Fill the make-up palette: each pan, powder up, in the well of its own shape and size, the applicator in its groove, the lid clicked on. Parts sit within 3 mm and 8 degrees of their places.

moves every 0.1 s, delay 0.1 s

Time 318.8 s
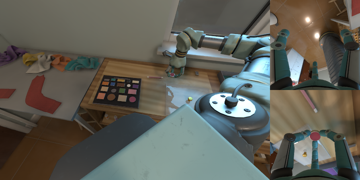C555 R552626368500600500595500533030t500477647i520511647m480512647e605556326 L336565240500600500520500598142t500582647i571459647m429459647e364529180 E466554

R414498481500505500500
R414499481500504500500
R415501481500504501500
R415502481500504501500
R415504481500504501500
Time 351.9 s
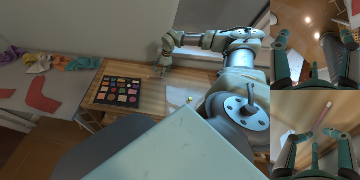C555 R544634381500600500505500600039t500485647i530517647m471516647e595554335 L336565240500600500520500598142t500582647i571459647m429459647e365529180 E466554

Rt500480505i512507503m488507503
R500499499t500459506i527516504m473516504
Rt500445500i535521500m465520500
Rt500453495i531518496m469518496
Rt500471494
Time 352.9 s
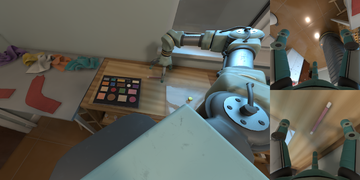C555 R544634380500600500505500600142t500418647i571541646m430541646e595554336 L336565240500600500520500598142t500582647i571459647m429459647e365529180 E466554

R500501499t500513500i489494500m511494500
R500502500t500512500i490494500m510494500
R500504500t500508500i491494500m509494500
R501506500t500506500i490494500m510494500
R501508499t500505500i490494500m510494500
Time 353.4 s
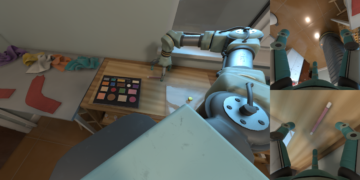C555 R544635381500600500505500600114t500434647i556532647m445532647e594555336 L336565240500600500520500598142t500582647i571459647m429459647e365529180 E466554

R501510499t500505500i490494500m510494500
R500512499t500506500i490494500m510494500
R500514499t500508500i490494500m510494500
R500517499t500509499i490494498m510494497
R500518499t500509500i490494494m510494493
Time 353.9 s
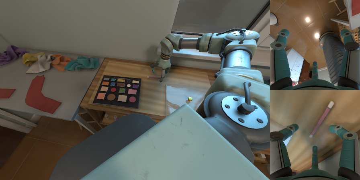C555 R544641381500600500506500600084t500444647i541524646m460523646e593557336 L336565240500600500520500598142t500582647i571459647m429459647e365529180 E466554

R501518499t500509500i490494490m510494489
R501515499t500508500i489494488m511494489
R501512499t500512494i490494491m510494492
R500509500t500512491i490495495m510495496
R501508501t500512490i495498498m504498498
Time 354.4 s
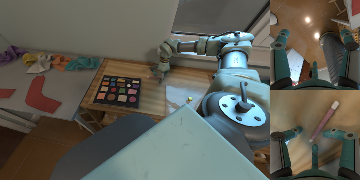C555 R544646380500600499506501600052t500455642i525514633m476514633e592559338 L336565240500600500520500598142t500582647i571459647m429459647e365529180 E466554

Rt500517491i495498500m504498500
Rt500513494
Rt500510497m502499500
Rt500506499i499499500
Rt500495502i496497498m504497498
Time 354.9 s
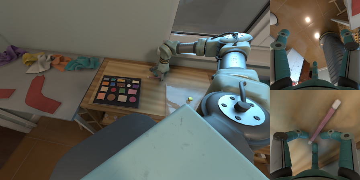C555 R544648380500600500506500600033t500475633i520512633m479512633e592559337 L336565240500600500520500598142t500582647i571459647m429459647e365529180 E466554

Rt500502500i500499500m500499500
Rt500506499i496497500m504498500
Rt500508499i496498501m504498501
Rt500506499i496498500
R500499499t500504500i495498500m504498500
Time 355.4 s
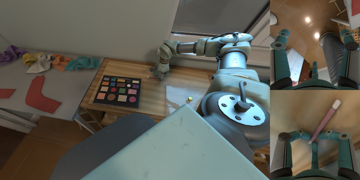C555 R544648381500600500505500600022t500480633i516509633m484509633e592559337 L336565240500600500520500598142t500582647i571459647m429459647e365529180 E466554

Rt500504500i495497500m505497500
Rt500504500
Rt500504500i495497500m505497500
Rt500500499i499499500m505497500
Rm505497499
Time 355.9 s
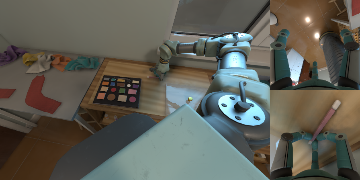C555 R544648381500600500505500600012t500484633i511507633m489507633e592559337 L336565240500600500520500598142t500582647i571459647m429459647e365529180 E466554

Rt500502499i497498498m502498498
Rt500508496i492495494m506496494
Rt500511494i488492490m510494491
Rt500512493i488492490m511492490
hold
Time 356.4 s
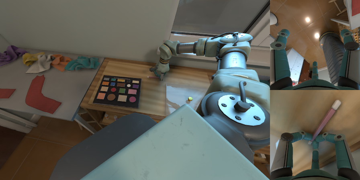C555 R544648381500600500505500600006t500484633i506506631m494506631e592559337 L336565240500600500520500598142t500582647i571459647m429459647e365529180 E466554

R500498499m508492493
R500493499
R497486499500500499500i491491492m508491493
R490475499
R479468498500501499500
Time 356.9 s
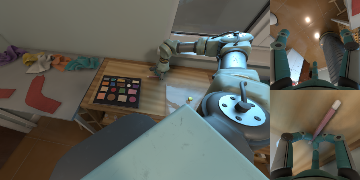C555 R543645380501600500505500600006t500484633i506506631m494506631e592558337 L336565240500600500520500598142t500582647i571459647m429459647e365529180 E466554

R461463497500501499500
R444464495500502499500
R429470494i491491491m507491493
R421477494500502499500
R416486493500502498500
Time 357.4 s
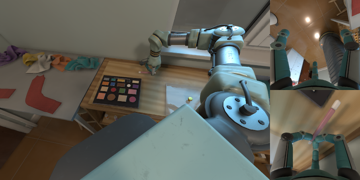C555 R521632379502600500507500600006t500484633i506506631m494506632e579555345 L336565240500600500520500598142t500582647i571459647m429459647e364529180 E466554

R415493493
R420502493500502499500t500512492m506490493
R427510493500502499500
R442518494
R457522495500502500500
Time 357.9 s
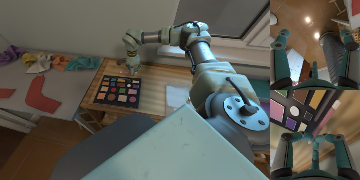C555 R490633377504600499510500599006t500484633i506506631m494506632e552557352 L336565240500600500520500598142t500582647i571459647m429459647e365529180 E466554

R475521497i491490490m505490494
R487516499
R496510500
hold
hold
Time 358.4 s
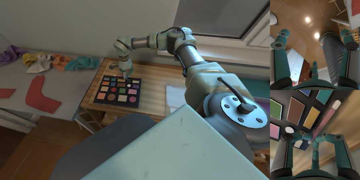C555 R483640376504600499511500599006t500484633i506506631m494506632e545562352 L336565240500600500520500598142t500582647i571459647m429459647e365529179 E466554

hold
Rm504489495
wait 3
R502499499
hold
R502499500t500512491m503489496
R502499500
hold
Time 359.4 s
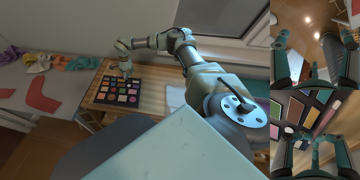C555 R483640376504600500511500599006t500484633i505506631m494505632e545562352 L336565240500600500520500598142t500582647i571459647m429459647e365529180 E466554

hold
R501498499500500497500
R501498498500500495500
R501502498i492489490m502490496
R501507498
R501509499
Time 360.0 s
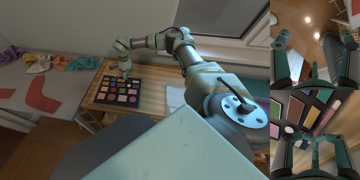C555 R483640376508600500511500599006t500484633i505505631m494505632e542561353 L336565240500600500520500598142t500582647i571459647m429459647e365529180 E466554

R501508499
R500504500
R499502500
R499501500500500501500
R500502499500500503500
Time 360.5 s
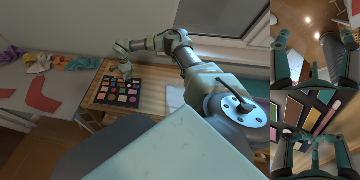C555 R483643376509600499511500599005t500484633i505505631m493505632e541563352 L336565240500600500520500598142t500582647i571459647m429459647e365529180 E466554

R501502499500500504500
R502502499500500504500
R502501500
hold
hold
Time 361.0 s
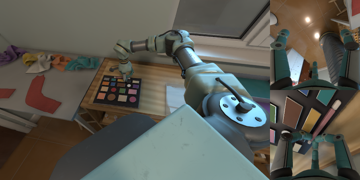C555 R483644376505600499511500599006t500484633i505505631m493505632e544564352 L336565240500600500520500598142t500582647i571459647m429459647e365529180 E466554

hold
Rt500510493i493493492m502493498
Rt500504498i498497498m501498500
Rt500499500i501500500m499500500
Rt500498500i502501500m498501500
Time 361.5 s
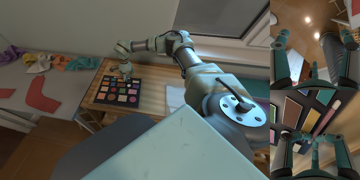C555 R483644376504600499511500599007t500483633i506506632m493505633e544564352 L336565240500600500520500598142t500582647i571459647m429459647e365529180 E466554

Rt500496500i503502500m497502500
Rt500495500i504502500m496502500
Ri509504501m492504500
hold
Rt500500499m494502500
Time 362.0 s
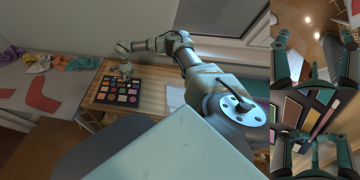C555 R483644376504600499511500599021t500478633i514509632m486509632e544564352 L336565240500600500520500598142t500582647i571459647m429459647e365529180 E466554

Ri503501500
Ri502500500
Rt500502500
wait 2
R501494499t500493500i507504500m493504500
R503489498500500501500
R509485496500503501500
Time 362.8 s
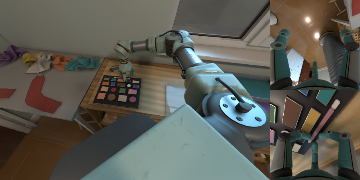C555 R483644376504600499511500599030t500477633i520511632m480511632e544563352 L336565240500600500520500598142t500582647i571459647m429459647e365529180 E466554

R518484492500507501500
R531485486501513501500
R544485480500518501500
R557487473500522501500
R566488469500524501500
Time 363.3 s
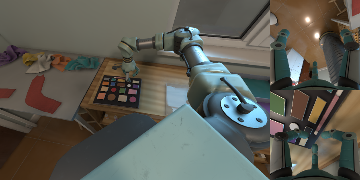C555 R493638371503600500525500597039t500472632i524514632m476514632e559560351 L336565240501600500520500598142t500582647i571459647m429459647e365529180 E466554

R571490466500524501500
R573491465500524500500
R574492464500524500500
R574493464500524500500
R574494464500524500500
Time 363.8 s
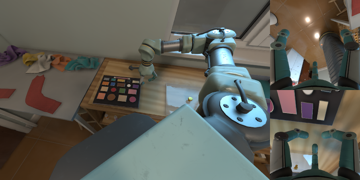C555 R521635358502600500556499583039t500472632i524514632m476514632e589558339 L336565240500600500520500598142t500582647i571459647m429459647e365529180 E466554

R574495464500524501500
R574495465500524501500
R574496465500524500500
R573497464500524500500
R572498464500524500500e548484431
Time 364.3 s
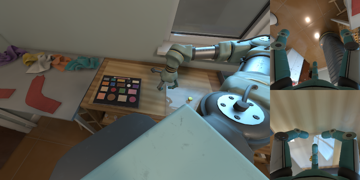C555 R550633345500600500580500560039t500472632i524514632m476514632e614553316 L336565240500600500520500598142t500582647i571459647m429459647e365529180 E466554

R569499466500524500500e542485429
R563500469500523500500e534489432
R554502474501523500500e525490441
R543503478501521500500
R530504485500518500500
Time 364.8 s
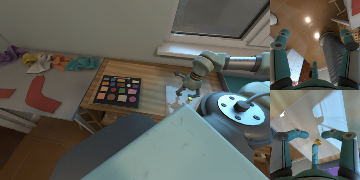C555 R576633333500600500595500531039t500472632i524514632m476514632e628548290 L336565241500600500520500598142t500582647i571459647m429459647e364529181 E466554

R520504490500513500500
R511503495500508500500
hold
R502500499
hold
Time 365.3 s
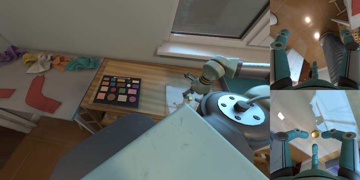C555 R582635330500600501599500516039t500473632i524514632m476514632e629547285 L336565241500600500520500598142t500582647i571459647m429459647e364529181 E466554

hold
R500499499
hold
R499499499
hold
R499499499
hold
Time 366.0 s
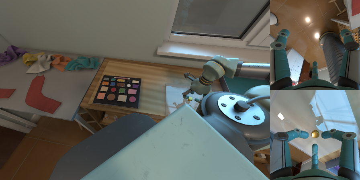C555 R582635329500600501599500516039t500472632i524514632m476514632e629547285 L336565241500600500520500598142t500582647i571459647m429459647e364529181 E466554

hold
R500503500
R500508500499500500500
R501513501
R501516500
R501516500
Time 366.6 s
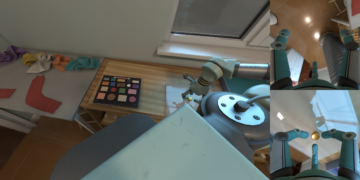C555 R582638330500600500599500516039t500472632i524514632m476514632e628548288 L336565241500600500520500598142t500582647i571459647m429459647e364529181 E466554

R501515499
R500512500
R500509500
hold
hold
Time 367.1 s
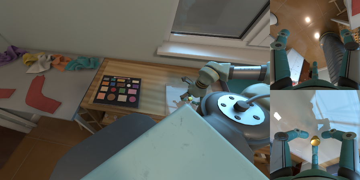C555 R582644330500600499599500516039t500472632i524514632m476514632e628549290 L336565241500600500520500598142t500582647i571459647m429459647e364529181 E466554

hold
R501499499
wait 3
Rt500506500i497498500m504498500
Ri496498500
Ri496498500m504498500
Rt500503500i496498500m504498500
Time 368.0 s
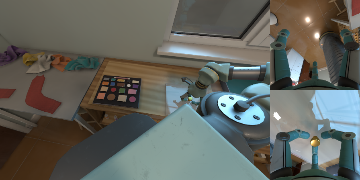C555 R582644330500600500599500516032t500478633i521512632m479512632e628549290 L336565241500600500520500598142t500582647i571459647m429459647e364529181 E466554

Rt500502500i496498500m504498500
Rt500502500i496497500m504498500
Rt500503500i496497500m504498500
Rt500504500i496497500m500499500
Ri496498500m499500500
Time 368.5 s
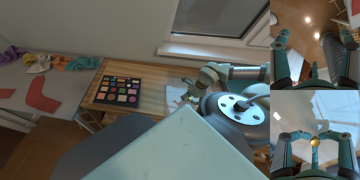C555 R582644330500600500599500516022t500481633i516509633m483510633e628549290 L336565241500600500520500598142t500582647i571459647m429459647e364529181 E466554

Rt500504500i499500500
Rt500500499i498499499m503499499
R500499499t500501498i496497497m506497497
Rt500502497i494496496m507496496
Rt500504497
hold
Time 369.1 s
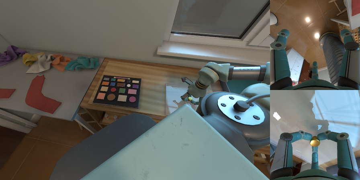C555 R582644330500600500599500516017t500484631i513507632m485509632e628549290 L336565241500600500520500598142t500582647i571459647m429459647e364529181 E466554

Rt500504499i495498497m505497498
hold
Ri494497497
Rt500503498m505497497
hold
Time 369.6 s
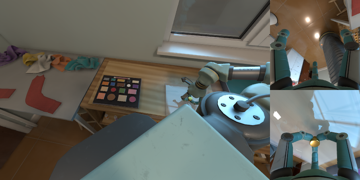C555 R582644330500600500599500516014t500485632i512506632m485508632e627549290 L336565241500600500520500598142t500582647i571459647m429459647e364529180 E466554

R501497499m506497496
Rt500504497i494497496
Rm506496496
R500498499
hold
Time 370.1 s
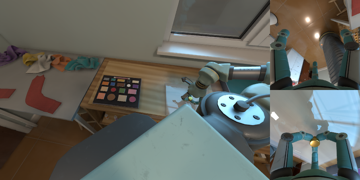C555 R582644330500600500599500516014t500485631i512506631m485508632e628549290 L336565241500600500520500598142t500582647i571459647m429459647e364529180 E466554

hold
R500494499i494496496m507496496
R500489499e501500496
R500482499e503499491
R499478499
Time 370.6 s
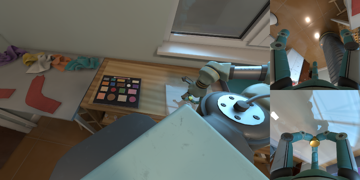C555 R582642330500600500599500516013t500485631i512505631m486507632e628549289 L336565241500600500520500598142t500582647i571459647m429459647e364529180 E466554

R492477501
R482480503
R466483507
R453486511
R441488513
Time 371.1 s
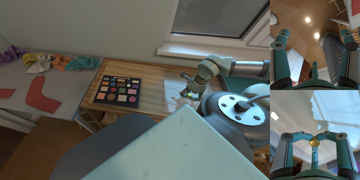C555 R573634332500600500599500516013t500485631i512505631m486507632e626549294 L336565241500600500520500598142t500582647i571459647m429459647e364529181 E466554

R435490514
R431492514500499500500
R430493514
R429494514
R429495514e443509564
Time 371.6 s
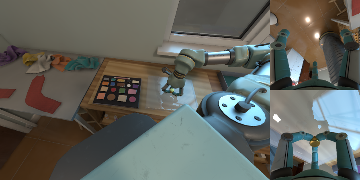C555 R546631338501600499599500517013t500485631i512505631m486507632e611554320 L336565241500600500520500598142t500582647i571459647m429459647e364529180 E466554

R429496513
R429497513
R429497512
R429498512
R429499512
